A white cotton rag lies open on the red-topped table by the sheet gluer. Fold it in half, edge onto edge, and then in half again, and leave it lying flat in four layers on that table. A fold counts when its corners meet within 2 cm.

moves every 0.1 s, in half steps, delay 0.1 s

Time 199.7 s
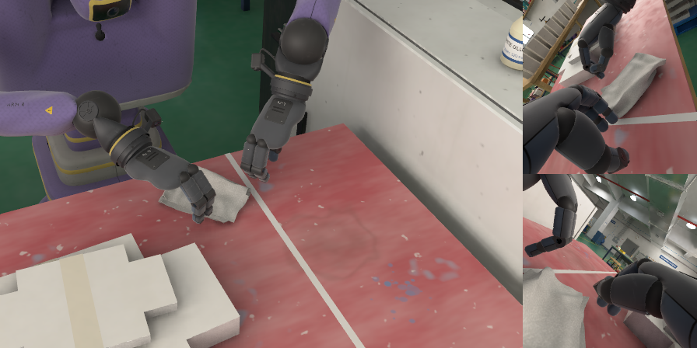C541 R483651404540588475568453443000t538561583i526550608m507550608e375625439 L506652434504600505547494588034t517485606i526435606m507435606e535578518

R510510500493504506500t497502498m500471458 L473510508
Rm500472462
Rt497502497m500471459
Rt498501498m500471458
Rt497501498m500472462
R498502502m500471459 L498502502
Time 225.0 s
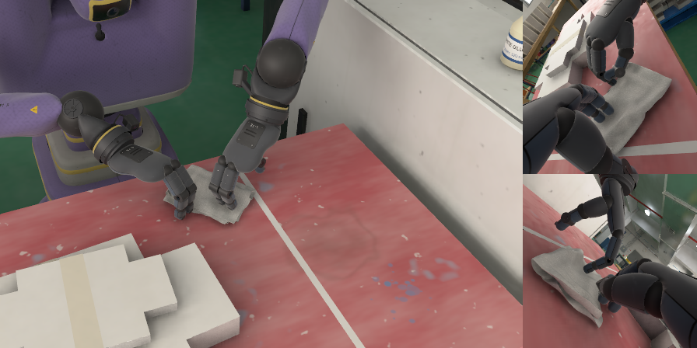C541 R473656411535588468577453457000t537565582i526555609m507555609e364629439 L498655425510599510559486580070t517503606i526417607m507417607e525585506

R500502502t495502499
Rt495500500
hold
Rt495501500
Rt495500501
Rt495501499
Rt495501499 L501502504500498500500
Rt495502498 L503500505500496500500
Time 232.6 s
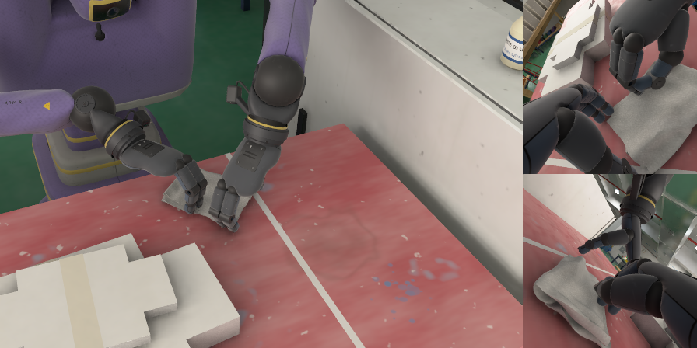C541 R477654413536587467577452457000t538560583i526552609m507552609e368629440 L498655413510598516553481583070t517503606i526418606m507418606e513592496

Rt495504498 Li500498500
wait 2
Rt495503499i500548500 Li500497501
Rt494503499
Rt494504498
R498500502 L499502504
R498502502
Rt495502499i500549499
R497500503t494503499i500554497 Li500498500
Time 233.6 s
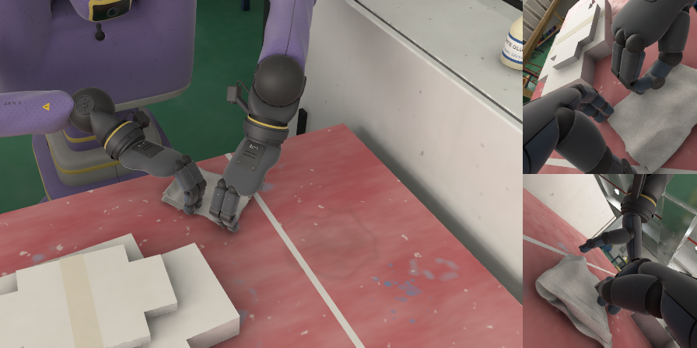C541 R477655413536587467577452457000t537562584i526551609m507551609e368630440 L499655413510598516553481583070t517503606i526417607m507417607e513592496

R493500506t495503497i500559494
R491500506t494503499i500563491
R491500506t496502499i500567487
R493498506t495503498i500570483 L499500504
R493498506i500571481
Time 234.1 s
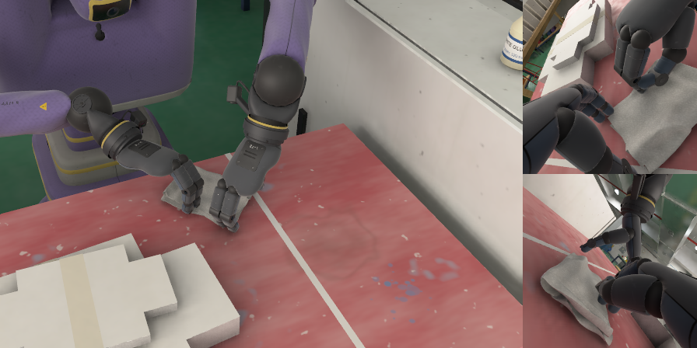C541 R476655414536587467577452457000t537563584i526555609m507555609e366631440 L499655413510598516553481583070t517503606i526417607m507417607e513592496

R493498506i500572478
Rt495503497i500573476 L499502504
Rt495504496i500574475
Rt495503497 L499500504
Rt495501499
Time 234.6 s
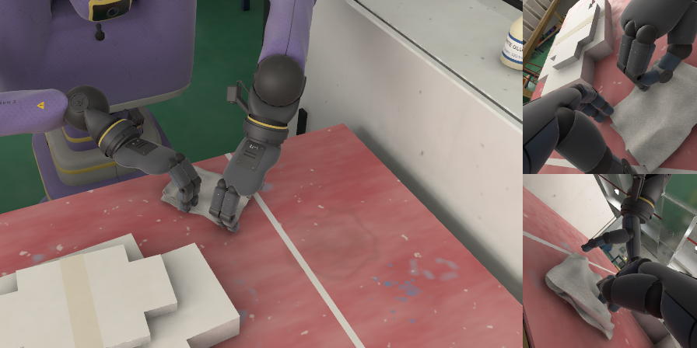C541 R475655415536587467577452457000t537565583i526557609m507556609e365631440 L499655413510598516553481583070t517503606i526417607m507417607e513592496

L498498502t500493500i500506500m500507500
Rt495500500 L498484502t500488500i500512500m500512500
Rt495501499 L497472503498500502500t500489500i500512500m500512500
Rt495501500 L498472498492500508500t500489500i500512500m500512500
Rt496502499 L498484492487502513500t500497500i500503500m500501500
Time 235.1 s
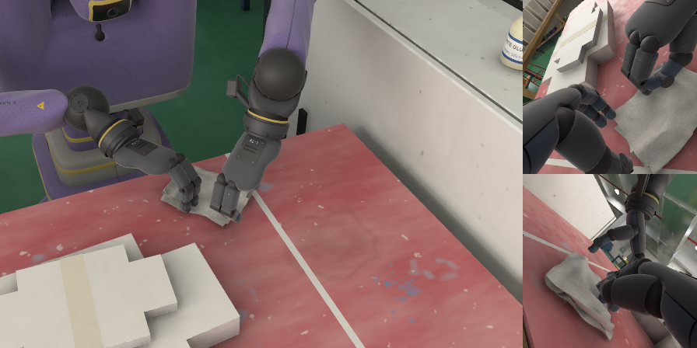C541 R475655415536587467577452457000t537564583i526557609m507556609e365631440 L498652413508599515553483583048t517492606i526428607m507428607e513591496

Rt494502499 L495494487485504516500t501486498i500510498m500505499
Rt495502499 L495496485486504518500t500497500i500503500m500503500
Rt495503497 L493496485486502518500t500501500i500501500m500501500
L493498487483502516500t500491499i500508499m500504500
Rt494502498 L490504490481502515500t499500500i500501500m500501500
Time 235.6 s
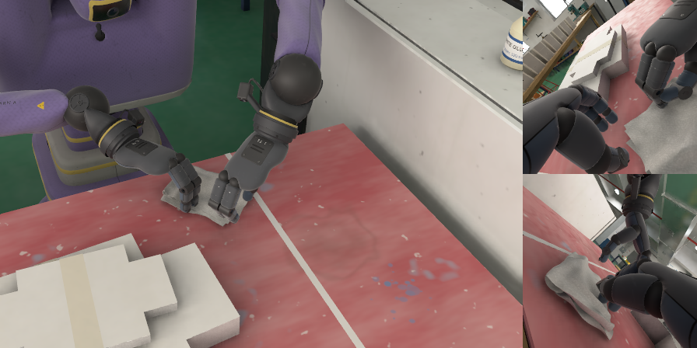C541 R475655415536587467577452457000t537565583i526557609m507557609e365631440 L497651408493600501556503583035t517485606i526434606m507434606e515595497

Rt495502498 L488510492482500512500t500501500
Rt496501500 L486514493484500512500
Rt496501499 L488514494486500509500
Rt496500500 L494506499491500504500i500499500m500499500
Rt495502497
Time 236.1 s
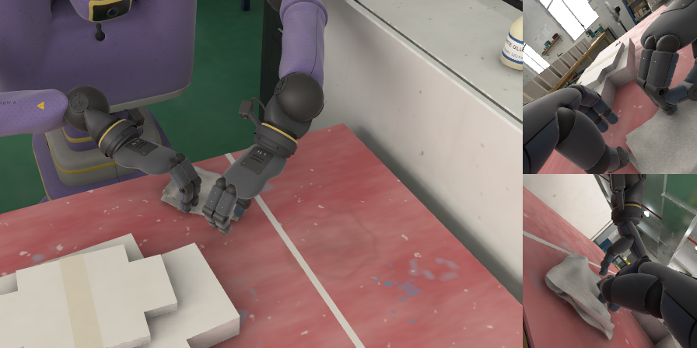C541 R475655415536587467577452457000t537564583i526557609m507557609e365631440 L494654404482598486555521581032t517484605i526436606m507436606e517603500

Rt495502499
Rt495503497
Rt495501499
Rt495502499
Rt495503497
Rt495502497 L497498503
Rt495503496
Rt495502498 L497496505
Rt495501499
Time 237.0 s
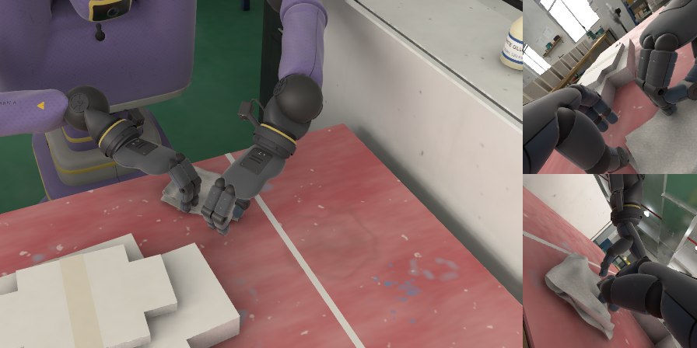C541 R475655415536587467577452457000t537564583i526557609m507557609e365631440 L494654404482597486555522581033t517484605i526435606m507435606e517603500

Rt495501500
Rt495502499 L501500504
Rt495502498 L501504504
Rt495502498 L501508506
L501508504
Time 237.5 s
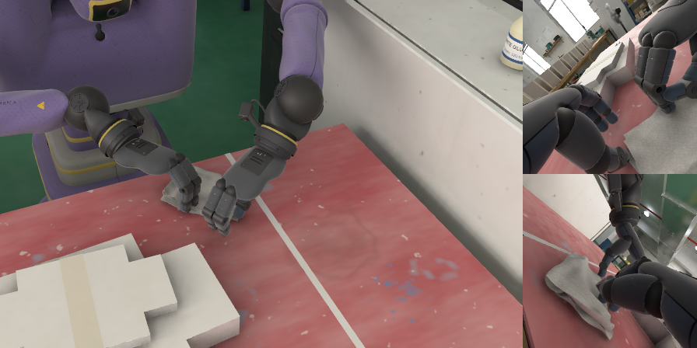C541 R475655415536587467577452457000t537563583i526557609m507557609e365631440 L494655405482597486555522581033t517484605i526435606m507435606e518603500

Rt495503497 L499506504
Rt495504495 L499506504t499501500
Rt495504496
Rt495501499
Rt495501500 L497504503t499502501
Rt495501499
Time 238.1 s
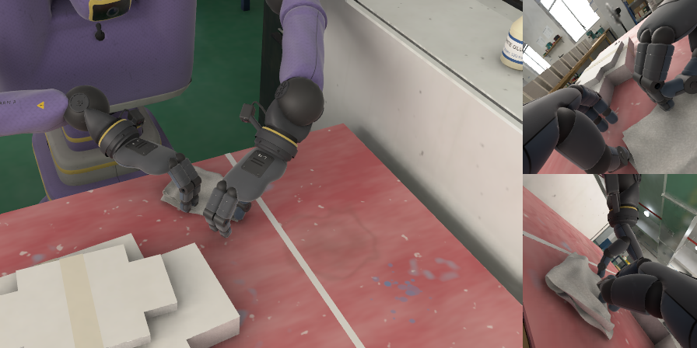C541 R475655415536587467577452457000t537564583i526557609m507557609e365631440 L494656405482597486555522581033t517483605i526435606m507435606e517604500

Rt495501500 Lt499502501
Rt495502499
Rt496501500 Lt499502500
R498490500502500498500t496502498 L499504504
R500476502503502495500t495503496 Lt498503500
R507474505506506490500t495503497i500558490
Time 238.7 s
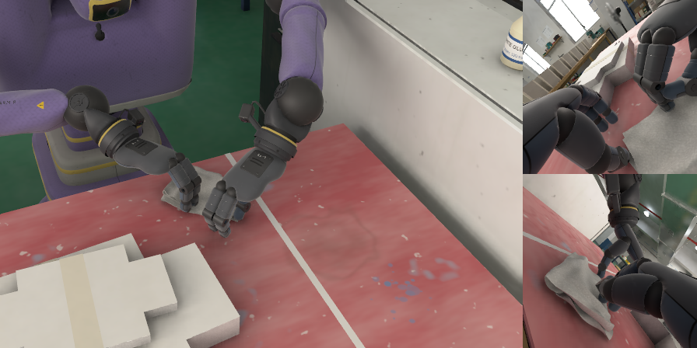C541 R474655415536587468576452457000t537564584i526557609m507557609e365631440 L494655405482597486555522581033t517484606i526435606m507435606e517604500

R517484511509510484500t495503497i500547497 L499502504
R526494515512512481500t496501499i500543498
R535496519512512479500t496501500i500543499
R537498518510512479500t496502499i500543499
R537500518510512479500t496501499i500544499
